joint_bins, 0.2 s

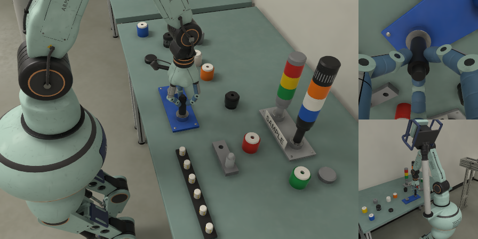R joints -6 16 132 -2 25 -19, 333 38 89, 0 0 -100, 89 46 0, 17, tips 0 -17 145, 16 7 146, -14 9 146. Torso joints 282. Base. Camera 134 -693 804, 17 66 -73, 97 -24 1

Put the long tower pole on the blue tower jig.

129 128 128 131 127 216 42 128 128 128 127 129 127 128 128 128 128 128 128 128
